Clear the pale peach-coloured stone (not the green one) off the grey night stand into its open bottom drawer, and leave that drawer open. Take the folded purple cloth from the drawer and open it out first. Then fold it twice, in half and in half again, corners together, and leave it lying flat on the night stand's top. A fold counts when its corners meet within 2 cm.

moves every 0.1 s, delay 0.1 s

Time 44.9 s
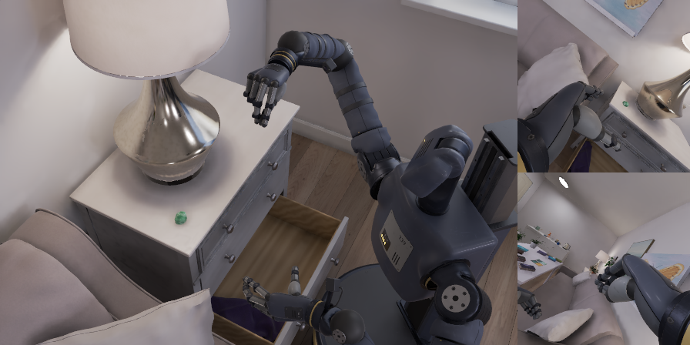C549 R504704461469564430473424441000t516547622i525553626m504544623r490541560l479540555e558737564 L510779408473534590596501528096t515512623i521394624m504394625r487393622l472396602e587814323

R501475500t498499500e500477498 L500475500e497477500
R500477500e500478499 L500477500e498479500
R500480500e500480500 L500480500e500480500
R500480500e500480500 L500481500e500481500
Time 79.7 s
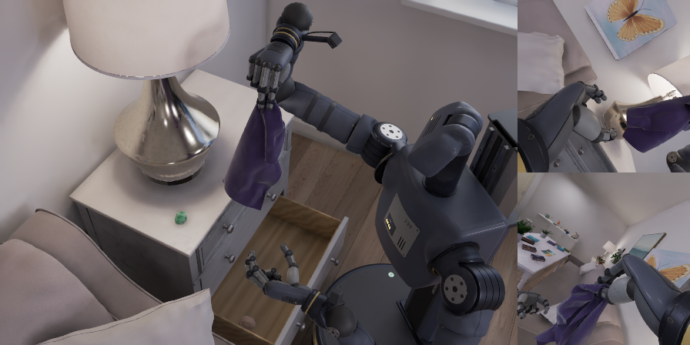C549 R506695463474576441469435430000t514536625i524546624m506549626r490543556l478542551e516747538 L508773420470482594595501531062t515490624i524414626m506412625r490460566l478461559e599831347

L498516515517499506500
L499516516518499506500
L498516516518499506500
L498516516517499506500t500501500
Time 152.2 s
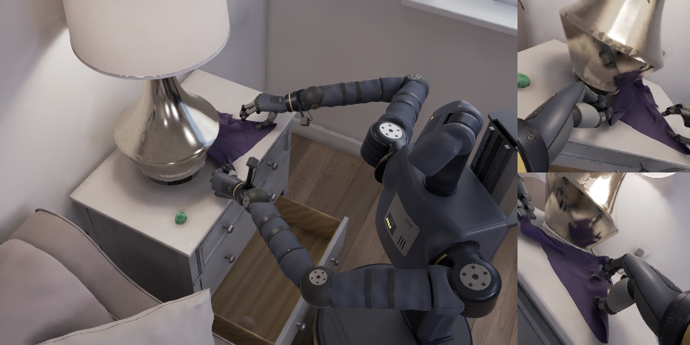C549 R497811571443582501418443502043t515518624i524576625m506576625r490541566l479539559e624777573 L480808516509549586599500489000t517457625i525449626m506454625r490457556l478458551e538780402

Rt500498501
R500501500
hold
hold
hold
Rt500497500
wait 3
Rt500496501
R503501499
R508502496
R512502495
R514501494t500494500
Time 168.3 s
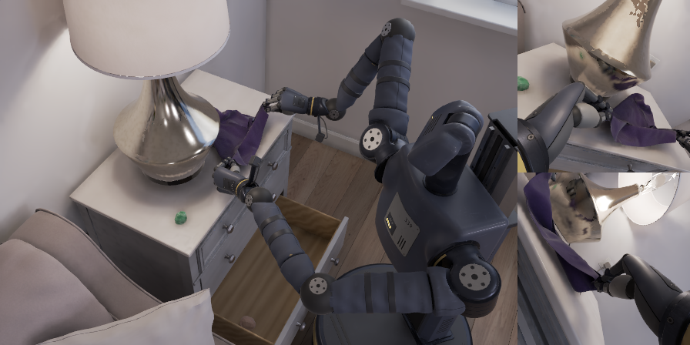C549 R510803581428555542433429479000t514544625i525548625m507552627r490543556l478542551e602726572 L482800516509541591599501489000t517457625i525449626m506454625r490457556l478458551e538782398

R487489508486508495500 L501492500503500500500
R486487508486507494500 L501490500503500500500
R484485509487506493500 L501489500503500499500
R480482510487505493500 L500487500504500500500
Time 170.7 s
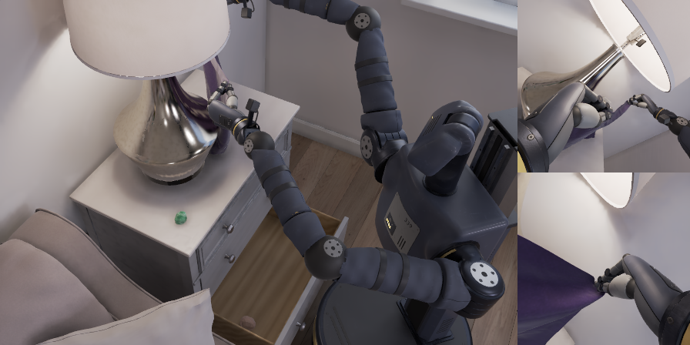C549 R456729602450585518414449501000t514544625i525548625m507552627r490543556l478542551e572710561 L482729519510504599599500490000t517457625i525449626m506454625r490457556l478458551e539746401

R489473504503498502500 L501474502502500499500
R492481502 L500482501502500499500e504489505
R496488502501499501500 L500488500e504490503
R499494501 L500494499
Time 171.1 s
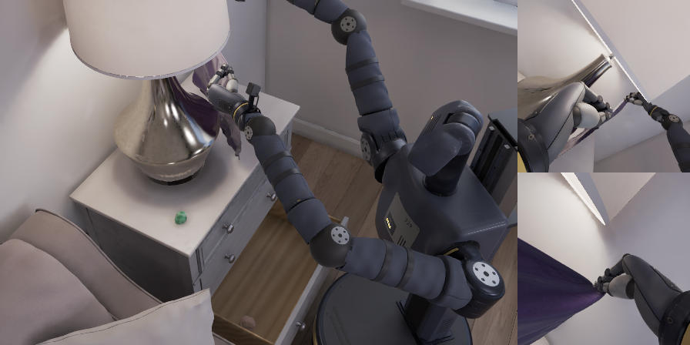C549 R451717603448583520415448497000t515544625i525547625m507552627r490543556l478542551e562711559 L482718520510501599599500490000t517457625i525449626m506454625r490457556l478458551e541739404

L500498499
hold
hold
hold
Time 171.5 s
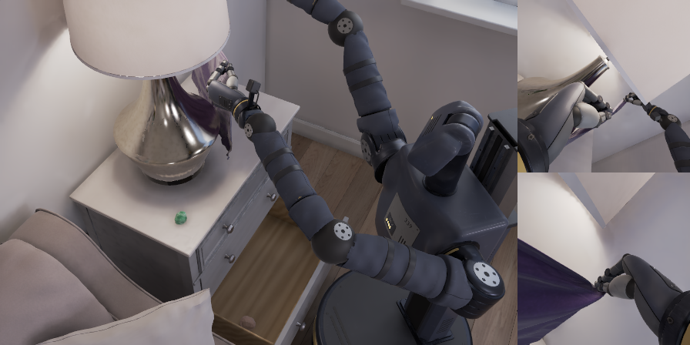C549 R451716604448583520415447496000t515544625i525547625m507552627r490543556l478542551e561712558 L482716521510500599599500490000t517457625i525449626m506454625r490457556l478458551e541738404

hold
hold
hold
hold
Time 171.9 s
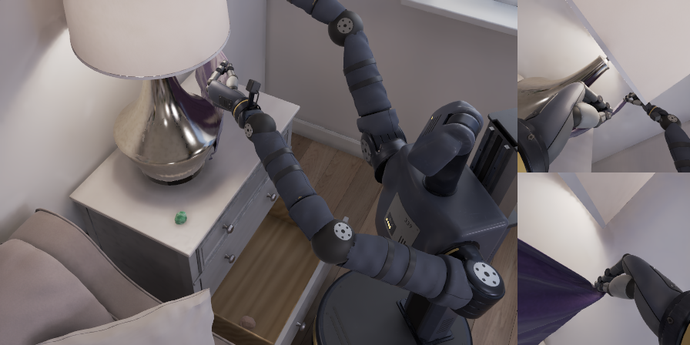C549 R451716604448583520415447496000t515544625i525547625m507552627r490543556l478542551e561712558 L482716521510500599599500490000t517457625i525449626m506454625r490457556l478458551e541738404

hold
hold
hold
hold
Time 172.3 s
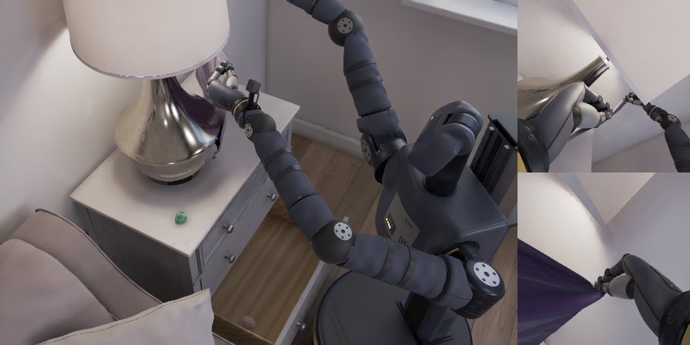C549 R451716604447583520415447496000t515544625i525547625m507552627r490543556l478542551e561712558 L482716521510500599599500490000t517457625i525449626m506454625r490457556l478458551e541738404

hold
hold
hold
hold
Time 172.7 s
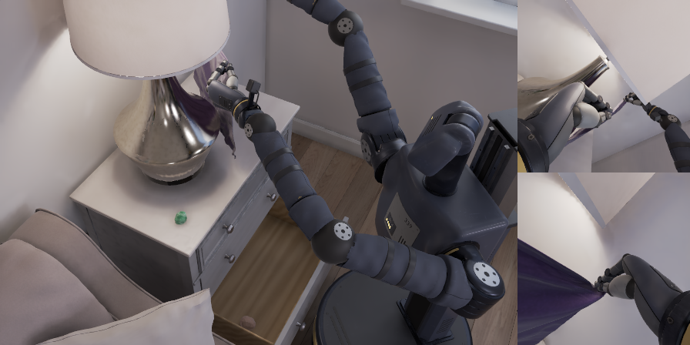C549 R451716604447583520415447496000t515544625i525547625m507552627r490543556l478542551e561712558 L482716521510500599599500490000t517457625i525449626m506454625r490457556l478458551e541738404

hold
hold
hold
hold
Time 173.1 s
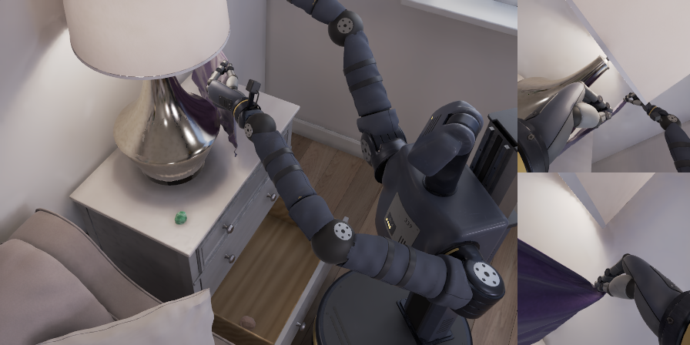C549 R451716604447583520415447496000t515544625i525547625m507552627r490543556l478542551e561712558 L482716521510500599599500490000t517457625i525449626m506454625r490457556l478458551e541738404

hold
hold
hold
hold
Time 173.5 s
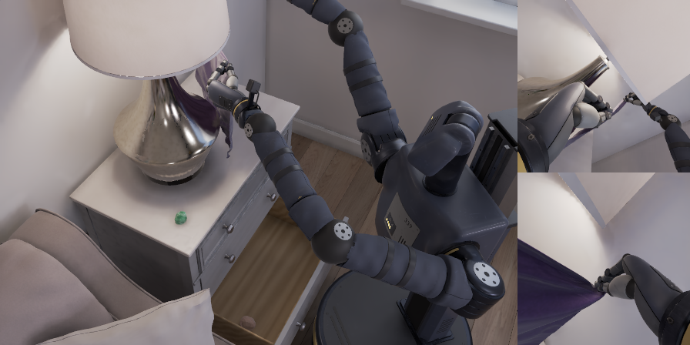C549 R451716604447583520415447496000t515544625i525547625m507552627r490543556l478542551e561712558 L482716521510500599599500490000t517457625i525449626m506454625r490457556l478458551e541738404

hold
hold
hold
hold
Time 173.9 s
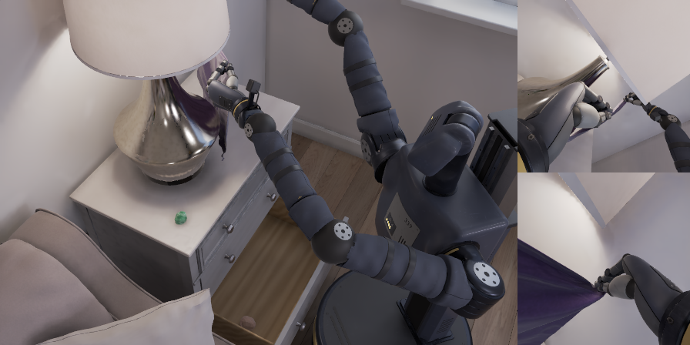C549 R451716604447583520415447496000t515544625i525547625m507552627r490543556l478542551e561712558 L482716521510500599599500490000t517457625i525449626m506454625r490457556l478458551e541738404

hold
hold
hold
hold
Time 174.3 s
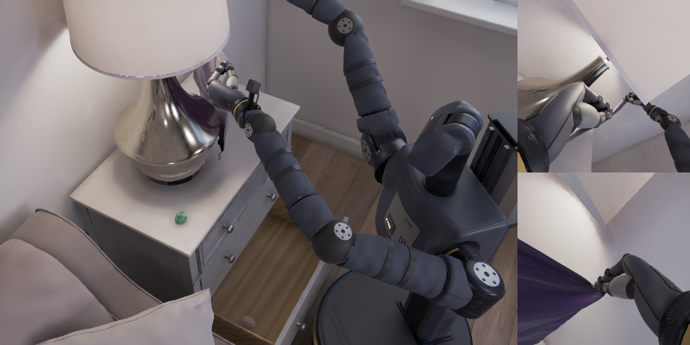C549 R451716604447583520415447496000t515544625i525547625m507552627r490543556l478542551e561712558 L482716521510500599599500490000t517457625i525449626m506454625r490457556l478458551e541738404

hold
hold
hold
hold
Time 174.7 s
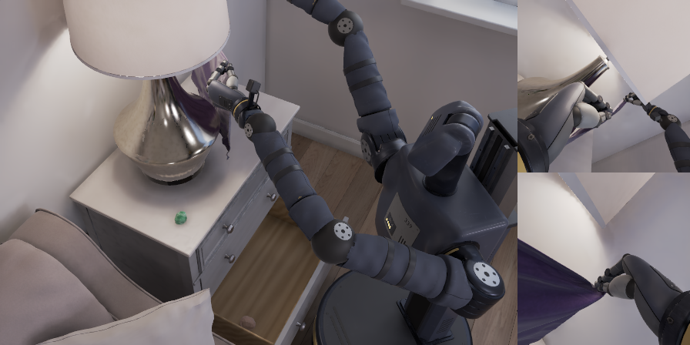C549 R451716604447583520415447496000t515544625i525547625m507552627r490543556l478542551e561712558 L482716521510500599599500490000t517457625i525449626m506454625r490457556l478458551e541738404

hold
hold
hold
hold
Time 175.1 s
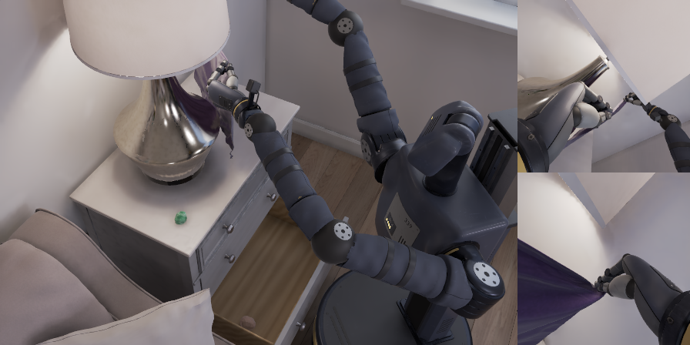C549 R451716604447583520415447496000t515544625i525547625m507552627r490543556l478542551e561712558 L482716521510500599599500490000t517457625i525449626m506454625r490457556l478458551e541738404

hold
hold
hold
hold
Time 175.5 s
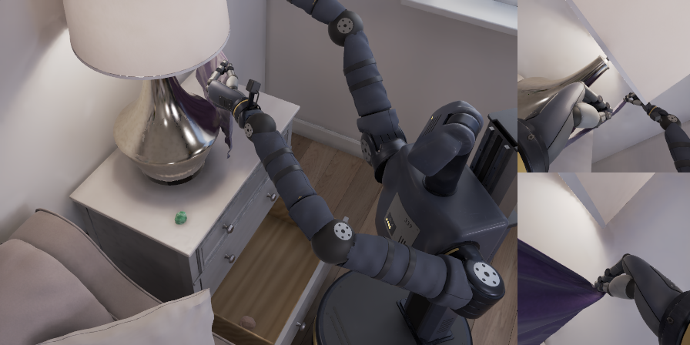C549 R451716604447583520415447496000t515544625i525547625m507552627r490543556l478542551e561712558 L482716521510500599599500490000t517457625i525449626m506454625r490457556l478458551e541738404

hold
hold
hold
hold
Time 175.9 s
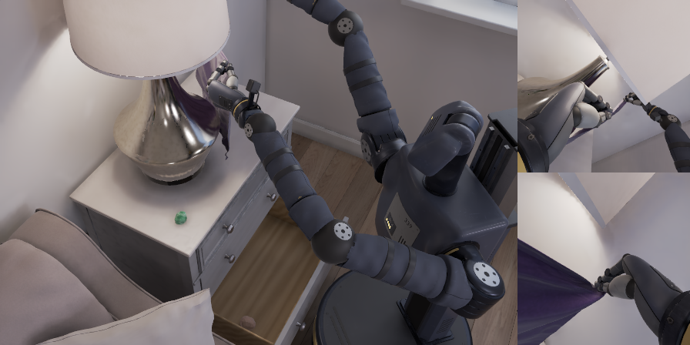C549 R451716604447583520415447496000t515544625i525547625m507552627r490543556l478542551e561712558 L482716521510500599599500490000t517457625i525449626m506454625r490457556l478458551e541738404

hold
hold
hold
hold
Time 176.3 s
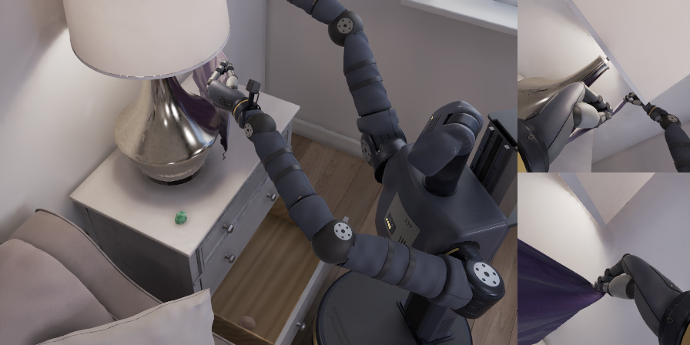C549 R451716604447583520415447496000t515544625i525547625m507552627r490543556l478542551e561712558 L482716521510500599599500490000t517457625i525449626m506454625r490457556l478458551e541738404

hold
hold
hold
hold
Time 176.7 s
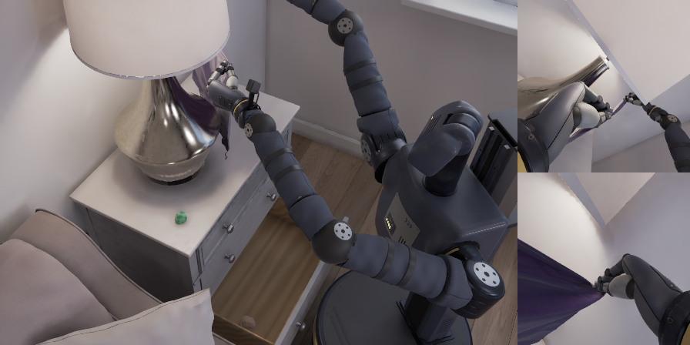C549 R451716604447583520415447496000t515544625i525547625m507552627r490543556l478542551e561712558 L482716521510500599599500490000t517457625i525449626m506454625r490457556l478458551e541738404

hold
hold
hold
hold
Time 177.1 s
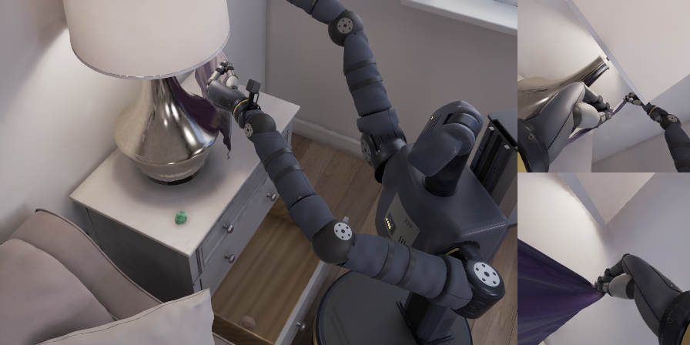C549 R451716604447583520415447496000t515544625i525547625m507552627r490543556l478542551e561712558 L482716521510500599599500490000t517457625i525449626m506454625r490457556l478458551e541738404

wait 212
R501500500 L500501497500501500500
R502500499500500499500 L499501495500503500500e498505496
R503500497500500497500 L499502492500505500500e494513497
R504501496500501496500 L499502490501508501500e492523498
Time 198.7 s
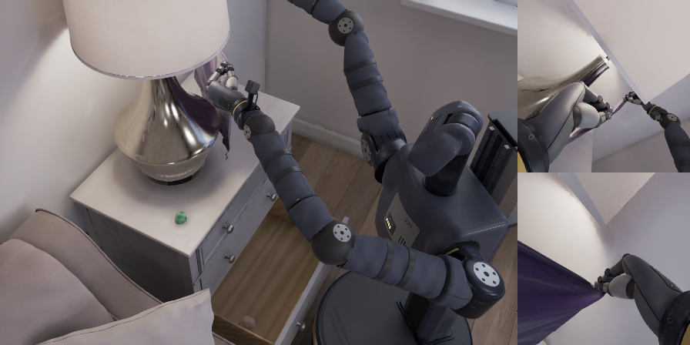C549 R451716603448583520415448496000t515544625i525548625m507552627r490543556l478542551e561712558 L482716520512500599599500488000t517457625i525449626m506454625r490457556l478458551e541739404

R505501496499501496500 L499502489501509500500e493525499
R505501496499500496500 L500502490500509500500e496521500
R504501498499500497500 L500501492500507501500e497514502
R503501499 L500501494501505501500e499508499
